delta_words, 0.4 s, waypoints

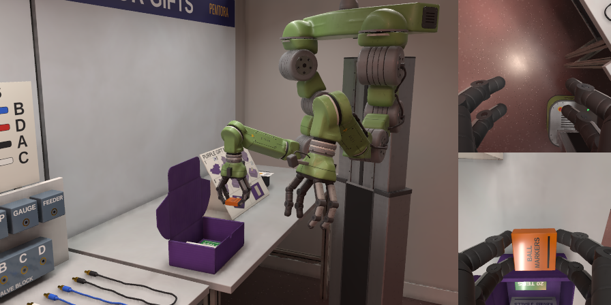R 17 502 1603, 0 100 1, 92 0 -38, 45, tips 18 -30 146, 18 30 146, -18 30 146, -18 -30 146. L 177 349 984, -23 97 -13, -48 1 88, 70, tips 19 43 147, 18 -42 147, -18 -43 147, -18 43 147. Base. Camera 635, 0 20 98, 100 0 0

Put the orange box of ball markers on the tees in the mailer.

R left 76 down 20 near 143 tipaway 0 close 14t500511497i500484496m500484496r500516496 L left 1 down 1 tipaway 0 open 1t500501500i500500500m500500500r500500500 B500500500
